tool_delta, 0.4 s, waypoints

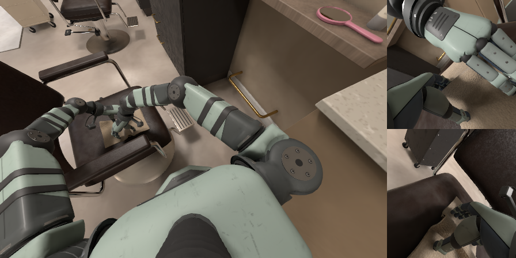R -346 617 273, 0 100 1, -86 0 -51, 69, tips 12 3 105, 17 83 104, 3 86 104, -10 90 102. L -393 617 360, 0 100 2, -86 1 -52, 68, tips 13 -3 106, 17 -82 106, 3 -86 105, -11 -88 102. Camera 633, 0 90 43, 100 0 0

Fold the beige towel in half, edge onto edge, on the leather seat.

R501500504499501500470t501519500i500488504m501488501r500488501 L501500504501501500472t501483500i500512501m500510501r500510500
